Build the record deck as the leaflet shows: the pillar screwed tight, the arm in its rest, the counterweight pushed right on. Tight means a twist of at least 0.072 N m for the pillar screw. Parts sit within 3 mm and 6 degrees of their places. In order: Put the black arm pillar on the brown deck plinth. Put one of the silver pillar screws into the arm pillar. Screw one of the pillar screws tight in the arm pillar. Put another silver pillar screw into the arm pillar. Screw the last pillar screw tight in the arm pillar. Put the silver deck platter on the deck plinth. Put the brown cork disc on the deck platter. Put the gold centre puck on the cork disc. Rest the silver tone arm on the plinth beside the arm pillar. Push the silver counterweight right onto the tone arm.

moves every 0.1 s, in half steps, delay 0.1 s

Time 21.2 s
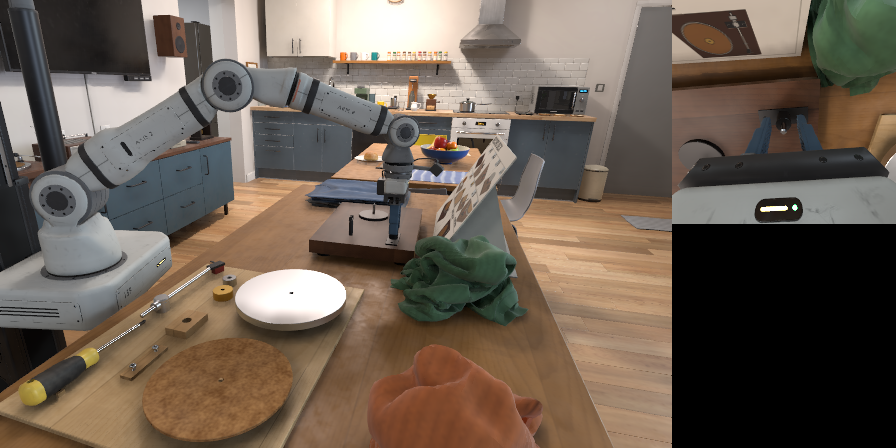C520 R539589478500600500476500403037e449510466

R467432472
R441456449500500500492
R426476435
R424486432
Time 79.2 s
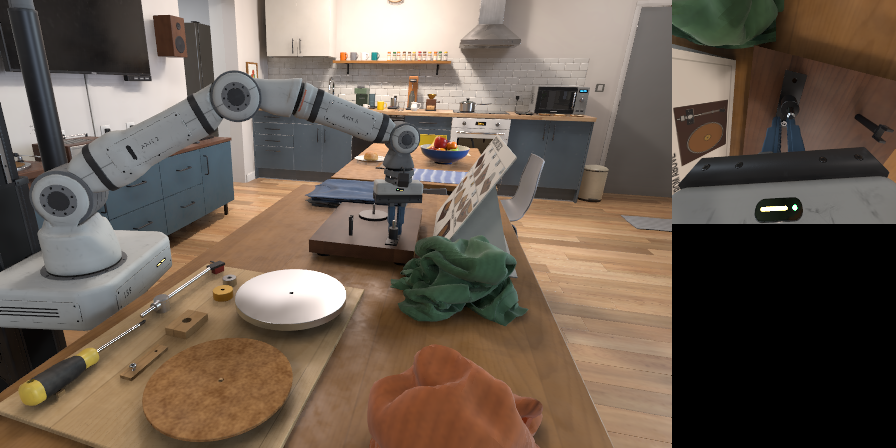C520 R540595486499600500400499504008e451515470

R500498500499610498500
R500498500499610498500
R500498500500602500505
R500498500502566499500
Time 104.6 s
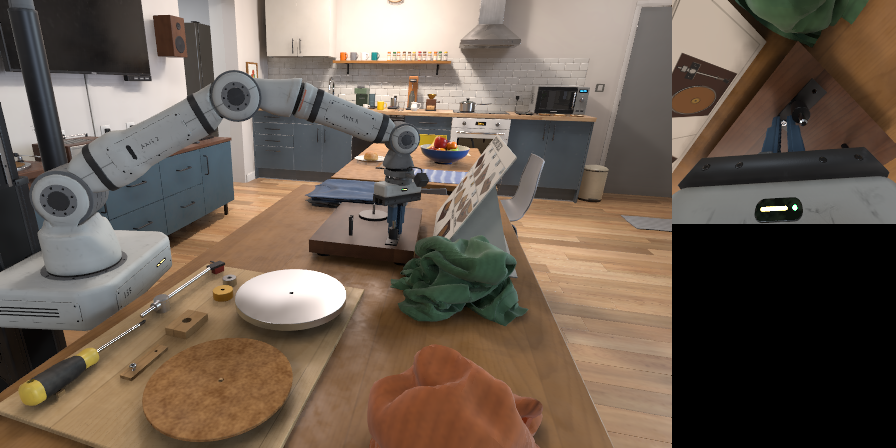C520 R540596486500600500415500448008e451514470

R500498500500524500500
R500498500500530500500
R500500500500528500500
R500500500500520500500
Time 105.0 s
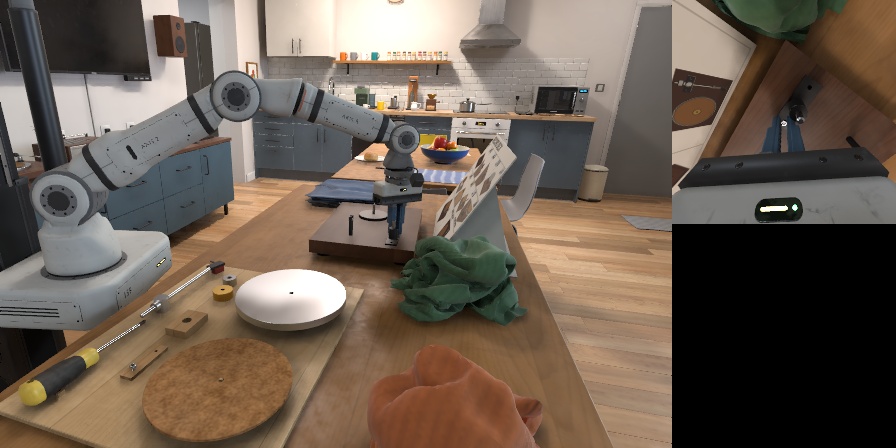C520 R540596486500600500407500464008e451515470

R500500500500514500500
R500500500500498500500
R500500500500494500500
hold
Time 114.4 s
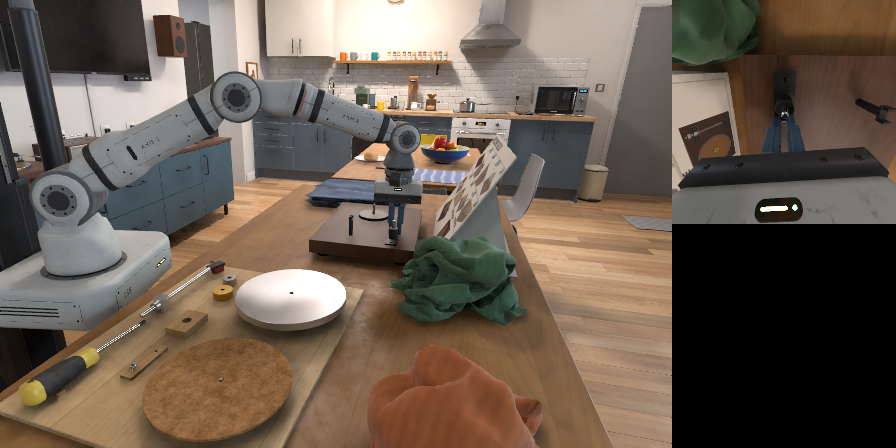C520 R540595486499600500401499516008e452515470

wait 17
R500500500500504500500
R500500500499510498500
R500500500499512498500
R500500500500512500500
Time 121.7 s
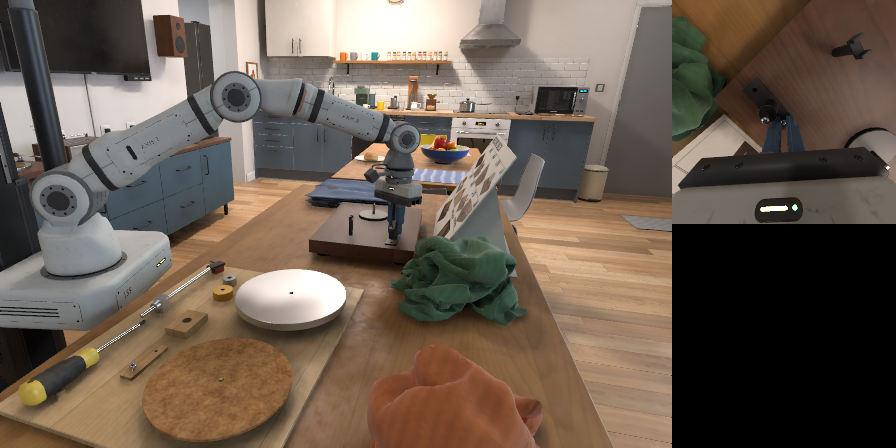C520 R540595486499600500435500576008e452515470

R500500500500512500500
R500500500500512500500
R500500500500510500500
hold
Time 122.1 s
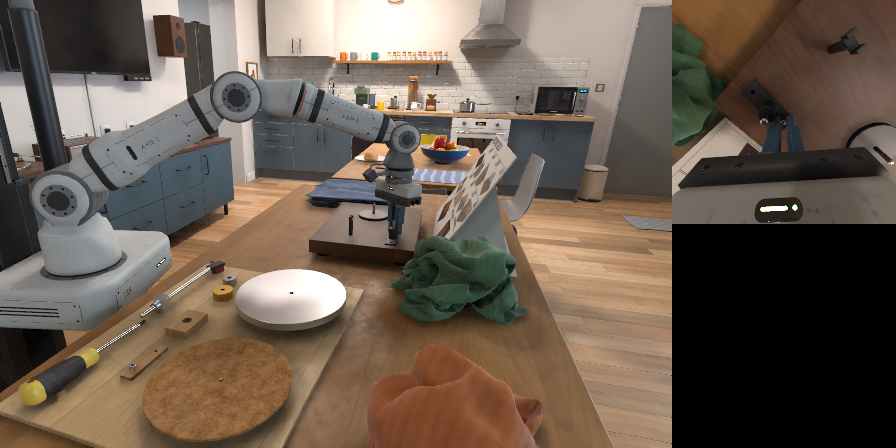C520 R540595486499600500440499580008e452515470

R500500500500506500500
hold
R500500500500504500500
R500500500500504500500
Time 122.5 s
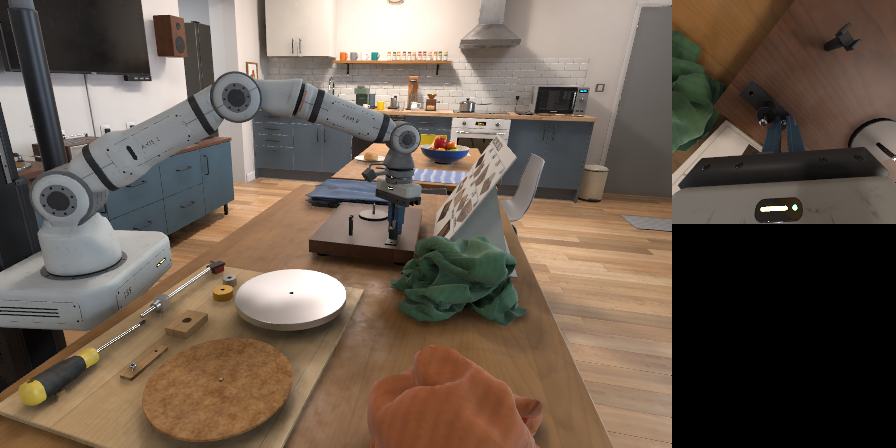C520 R540595486499600500443499582008e452515470

R500500500500508500500
R500500500500510500500
R500500500500508500500
R500500500500498500500
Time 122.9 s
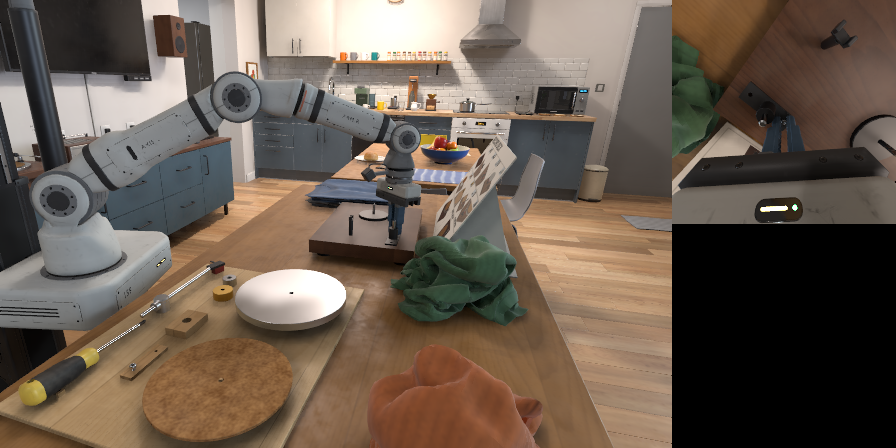C520 R540595486499600500447499585008e452515470

hold
hold
hold
hold
R500500500500500500505
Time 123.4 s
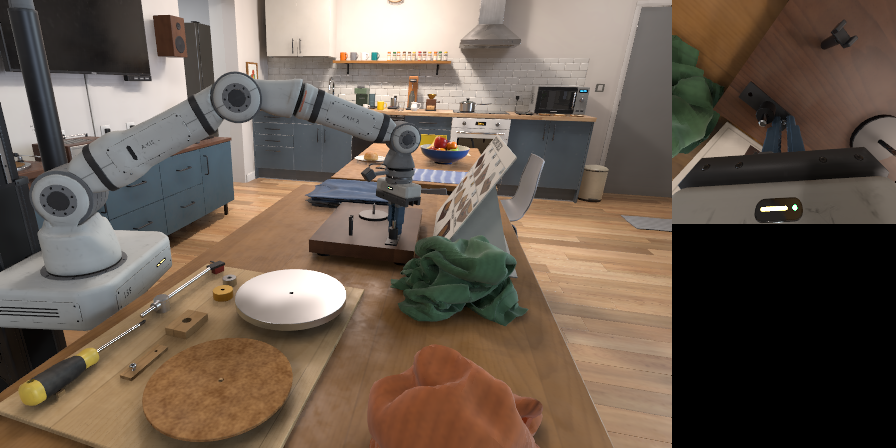C520 R540595486499600500446499584008e452515470

hold
hold
hold
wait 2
R500498500500492497500
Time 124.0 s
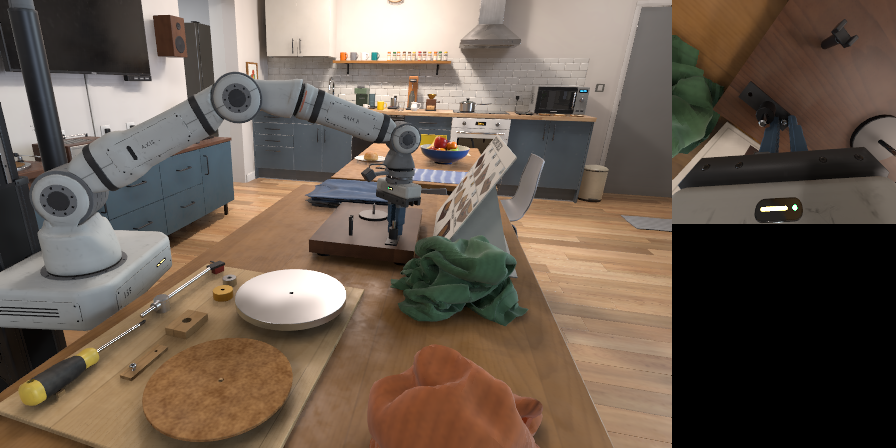C520 R540596486499600500446499584013e452515470

R500498500500460497500
R500498500500428500500
R498502501500412500500
R500502500500410500500
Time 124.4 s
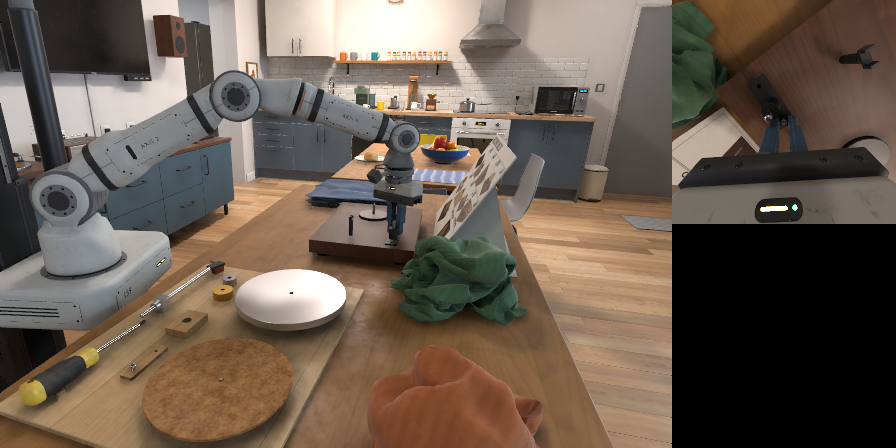C520 R540595486500600500421500561013e451515470

R499498498500410500500
R500500500500410500500
R500500500500408500500
R498498501500416500500
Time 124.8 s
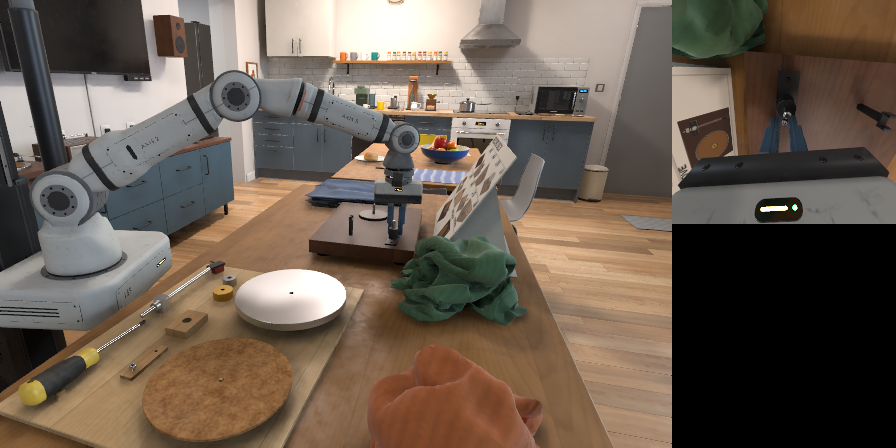C520 R540596486500600500400500501013e451514470

R497500500500450500500
R497502500500482500500
hold
hold
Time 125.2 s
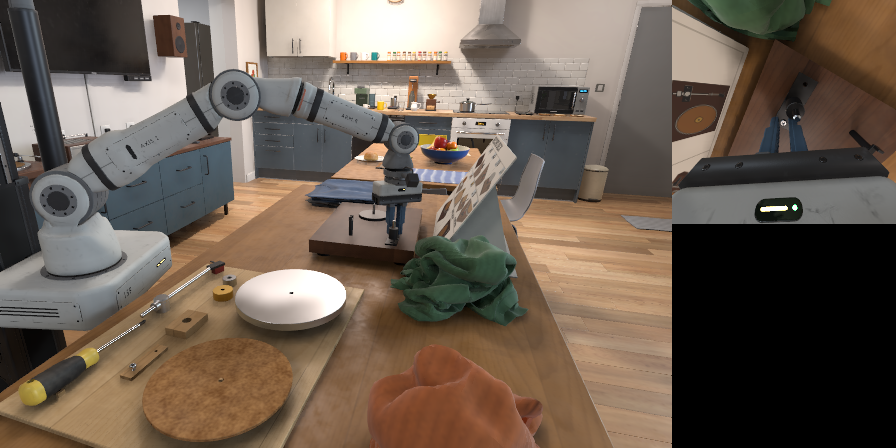C520 R540596486500600500405500470013e451514470

hold
hold
R500498500500500500487
hold
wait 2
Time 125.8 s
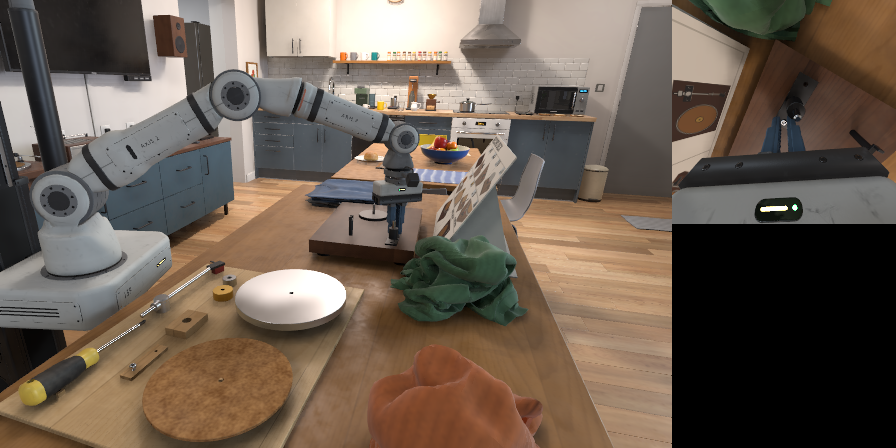C520 R540595486500600500405500470008e451514470

hold
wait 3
R500500500500506500500
R500500500500512500500
R500500500500514500500
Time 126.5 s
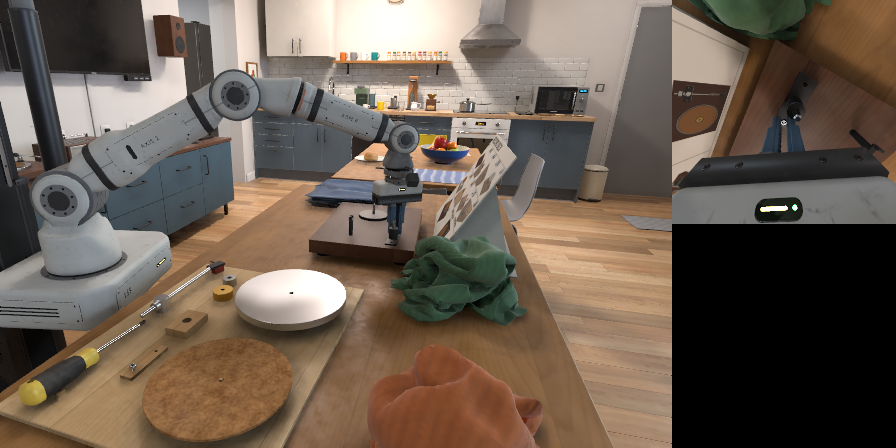C520 R540595486500600500404500471007e451514470

R499500498500514500500
R499500498500512500500
R497500500500508500500
R498500501500506500500
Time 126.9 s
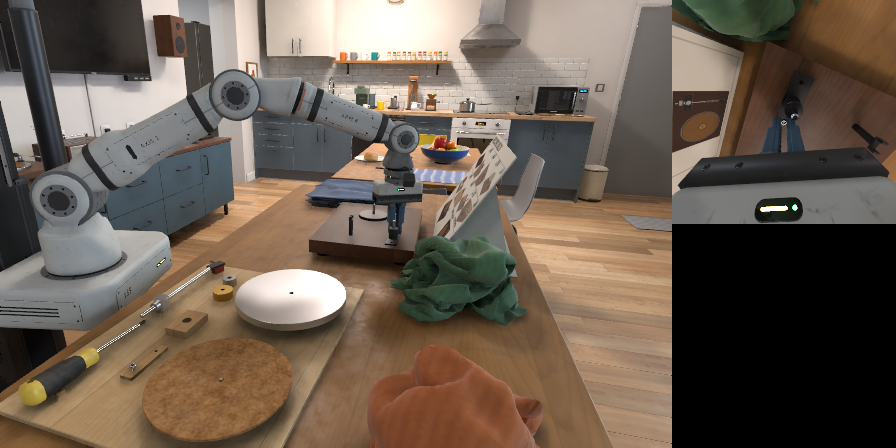C520 R540595486500600500402500480007e451514470

hold
R498500501501504502500
R498500501501506502500
R498500501500510500500
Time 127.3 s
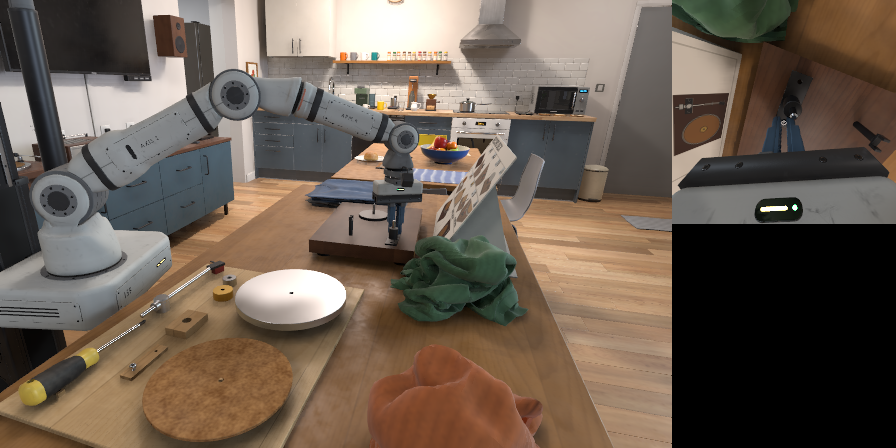C520 R540595486500600500401500484007e451514470

R498500501500512500500
R500500500500514500500
R500500500500516500500
R499500498500516500500
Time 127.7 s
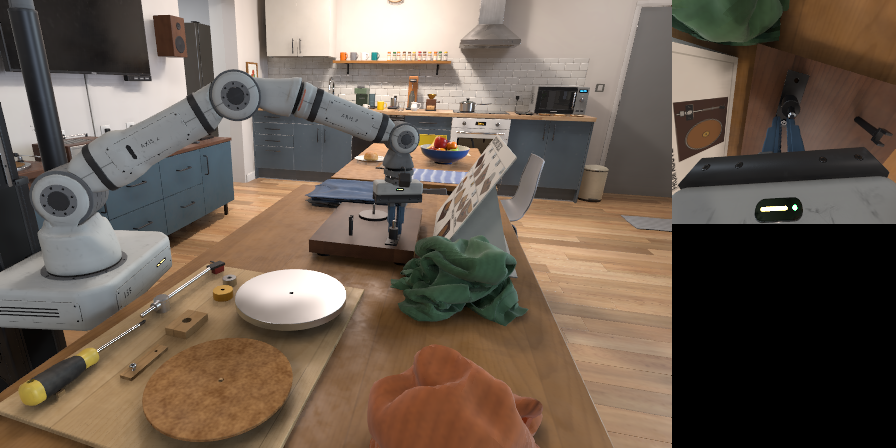C520 R540595486500600500400500493007e451514470

R499500498500514500500
R499500498500514500500
R499500498500514500500
R497500500500516500500
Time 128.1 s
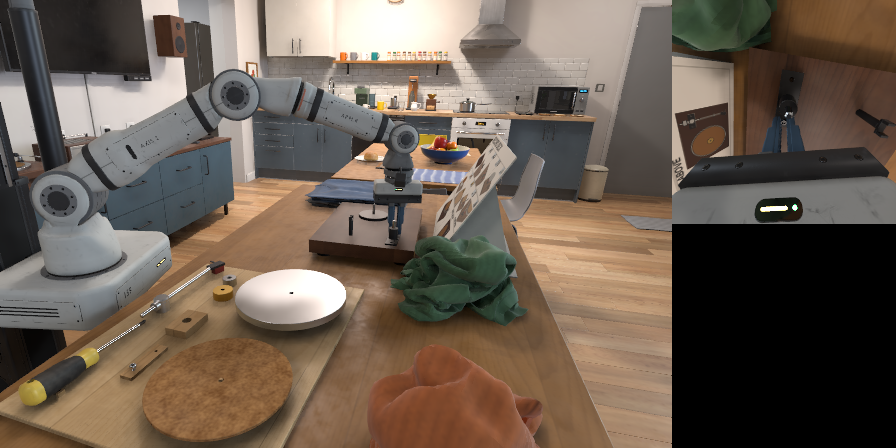C520 R540595486500600500400500502007e451514470

R498500501498514501500
R498500501498512501500
R497500500501508502500
R497500500501506502500
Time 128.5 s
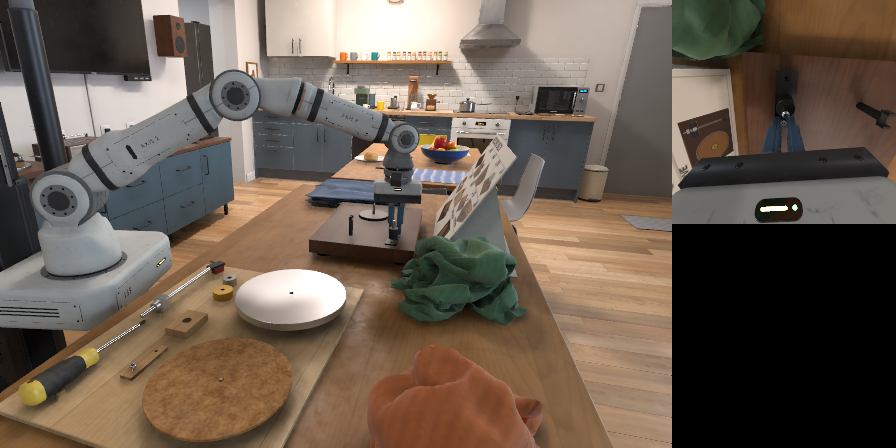C520 R540595486500600499401500512007e451514470

R497500500500504500500
R497500500500504500500
R497500500500506500500
hold
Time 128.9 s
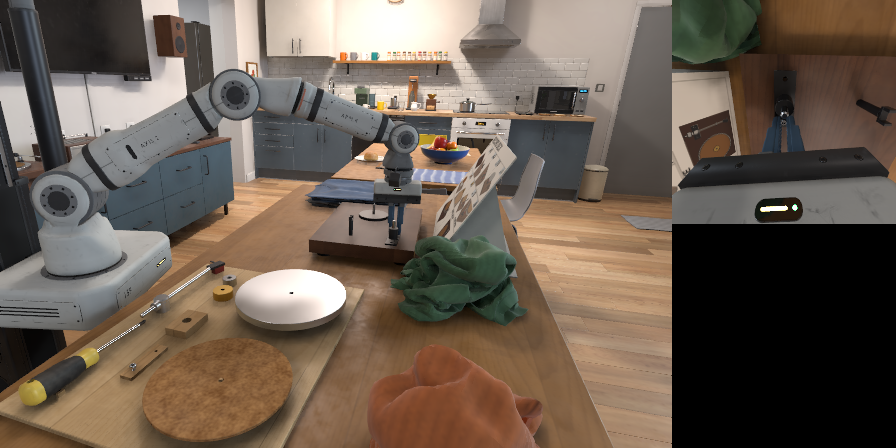C520 R540595486500600500401500515007e451514470

R497500500500506500500
R497500500500506500500
R497500500500506503500
R497500500500504503500
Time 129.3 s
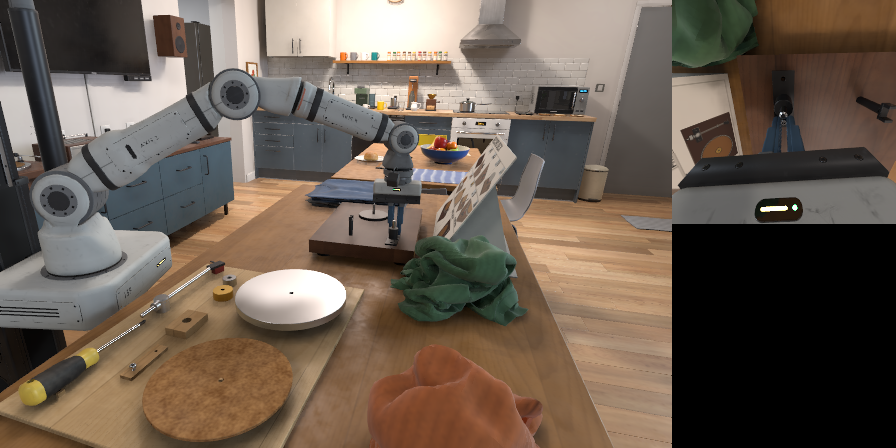C520 R540595486501600500402501519007e451514470

R497500500500506500500
R498500501500510500500
R498500501500512500500
R498500501500514500500
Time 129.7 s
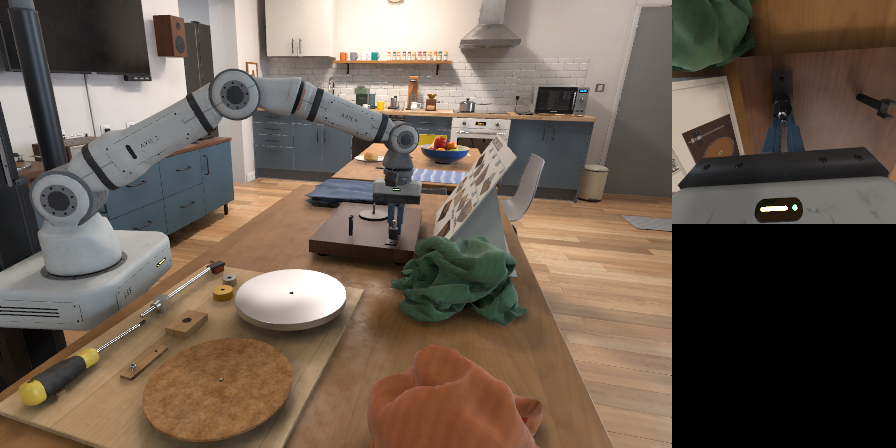C520 R540595486500600500403500524007e451514470

R498500501500514500500
R498500501501512502500
R498500501501508502500
R498500501500506500500
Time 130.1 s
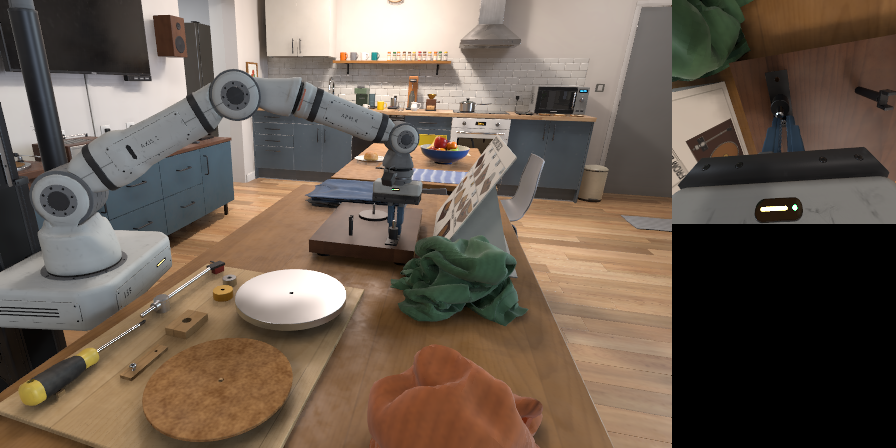C520 R540595486500600500406500533007e451514470

R498500501500506500500
hold
R498500501500506500500
R498500501500510500500
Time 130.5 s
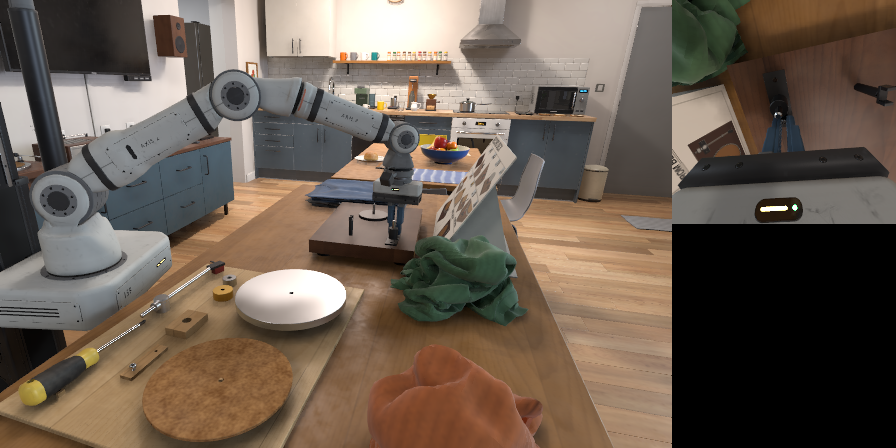C520 R540595486500600500407500536007e451514470

R498500501500512500500
R498500501501514502500
R498500501501514502500
R498500501500512500500
